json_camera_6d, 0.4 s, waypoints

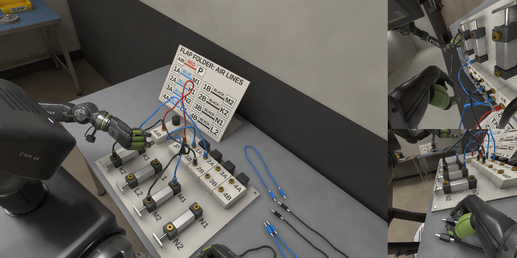R 19 419 737, -72 61 32, -29 -69 66, 13, tips 15 27 124, 15 67 126, 7 43 74, -10 40 66, -22 39 59. L -154 34 850, 85 2 53, -37 -68 63, 11, tips 15 -28 124, 15 -66 125, 6 -43 74, -10 -40 66, -21 -39 60. Base. Camera 826, 6 -70 -71
{"right": {"position": [0.019, 0.419, 0.737], "rotation": [-0.624, -0.384, -0.680, -0.291, -0.693, 0.659], "gripper": 0.013, "thumb": [0.015, 0.027, 0.124], "index": [0.015, 0.067, 0.126], "middle": [0.007, 0.043, 0.074], "ring": [-0.010, 0.040, 0.066], "little": [-0.022, 0.039, 0.059]}, "left": {"position": [-0.154, 0.034, 0.850], "rotation": [-0.374, 0.730, 0.571, -0.373, -0.683, 0.628], "gripper": 0.011, "thumb": [0.015, -0.028, 0.124], "index": [0.015, -0.066, 0.125], "middle": [0.006, -0.043, 0.074], "ring": [-0.010, -0.040, 0.066], "little": [-0.021, -0.039, 0.060]}, "base": [0.000, 0.000, 0.000]}

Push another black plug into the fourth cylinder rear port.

{"right": {"position": [0.019, 0.423, 0.742], "rotation": [-0.625, -0.384, -0.679, -0.291, -0.693, 0.659], "gripper": 0.013, "thumb": [0.015, 0.027, 0.124], "index": [0.015, 0.067, 0.126], "middle": [0.007, 0.043, 0.074], "ring": [-0.010, 0.040, 0.067], "little": [-0.021, 0.039, 0.059]}, "left": {"position": [-0.154, 0.034, 0.850], "rotation": [-0.374, 0.730, 0.571, -0.373, -0.683, 0.628], "gripper": 0.011, "thumb": [0.015, -0.028, 0.124], "index": [0.015, -0.065, 0.125], "middle": [0.006, -0.044, 0.074], "ring": [-0.010, -0.040, 0.066], "little": [-0.021, -0.039, 0.060]}, "base": [0.000, 0.000, 0.000]}
